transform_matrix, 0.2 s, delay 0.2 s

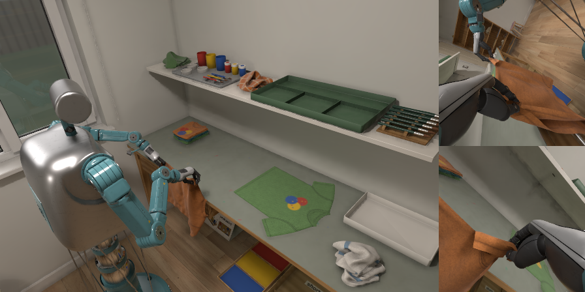R 466 -123 939, 35 -2 -94, 94 -5 35, 0, tips 13 46 121, 22 57 125, 3 57 124. L 465 187 901, 37 -6 -93, -1 100 -7, 0, tips 16 -44 123, 22 -56 126, 2 -49 123. Base. Camera -187 -1136 1875, 55 65 -52, 73 -68 -9
right matrix: 0.055 0.937 0.346 0.466 0.998 -0.051 -0.020 -0.123 -0.001 0.347 -0.938 0.939; gripper: 0.000; thumb: 0.013 0.046 0.121; index: 0.022 0.057 0.125; middle: 0.003 0.057 0.124
left matrix: -0.929 -0.014 0.371 0.465 -0.038 0.998 -0.059 0.187 -0.369 -0.069 -0.927 0.901; gripper: 0.000; thumb: 0.016 -0.044 0.123; index: 0.022 -0.056 0.126; middle: 0.002 -0.049 0.123
base: 0.000 0.000 0.000

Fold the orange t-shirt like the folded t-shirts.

right matrix: 0.009 0.925 0.379 0.528 1.000 -0.009 -0.003 -0.101 0.000 0.379 -0.925 0.904; thumb: 0.020 0.076 0.103; index: 0.019 0.031 0.112; middle: 0.004 0.045 0.118
left matrix: -0.916 -0.010 0.401 0.511 -0.038 0.997 -0.061 0.204 -0.400 -0.071 -0.914 0.880; thumb: 0.020 -0.079 0.102; index: 0.019 -0.028 0.111; middle: 0.004 -0.042 0.118
